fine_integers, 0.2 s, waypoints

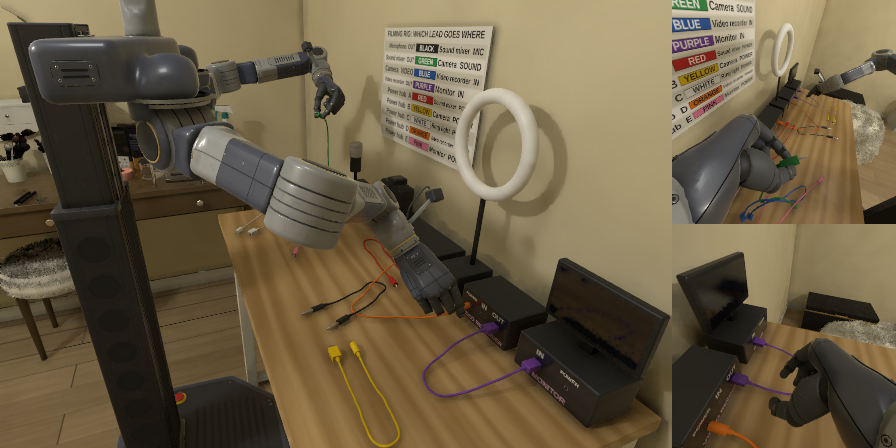R 525 -362 106, 50 0 -87, 0 -100 0, 17, tips 15 24 124, 15 69 125, 6 43 74, -10 40 66, -21 39 59. L 448 285 348, -52 -48 -70, -67 74 0, 0, tips 16 -36 125, 16 -58 125, 6 -45 62, -10 -42 56, -22 -42 51. Base. Camera 131 -900 567, 27 87 -43, 96 -29 0
52462,-36239,10557,30325,12,8150,1729,1525,2400,12417,1533,6913,12542,618,4345,7375,-967,3980,6608,-2149,3916,5929,44849,28485,34824,8597,-22219,3608,35,1556,-3584,12459,1608,-5756,12546,649,-4483,6229,-1002,-4246,5613,-2185,-4164,5086,0,0,0

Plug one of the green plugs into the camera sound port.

52461,-36244,10545,30330,10,8141,1729,1589,2357,12412,1541,6940,12537,593,4387,7324,-967,3982,6621,-2132,3926,5903,45011,28618,36811,10134,-21507,4398,0,1815,-5787,11642,1961,-3717,11648,646,-4489,6228,-1012,-4266,5595,-2121,-4179,5150,13,-1,7
